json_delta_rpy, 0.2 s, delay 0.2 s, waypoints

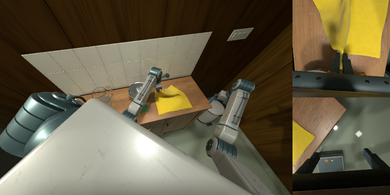R 679 -229 981, 0 0 -100, 0 -100 0, 110. L 613 222 929, 13 -13 -98, -73 -68 -1, 6. Camera 116 37 1594, 48 29 -83, 52 -85 0

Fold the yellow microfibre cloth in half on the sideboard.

{"right": {"position": {"x": 0.3, "y": 0.3, "z": -0.1}, "rotation": {"roll": 0.0, "pitch": -0.1, "yaw": 0.0}}, "left": {"position": {"x": -66.2, "y": -57.0, "z": -17.0}, "rotation": {"roll": -0.9, "pitch": 0.0, "yaw": -0.4}, "grip": 0.05}}
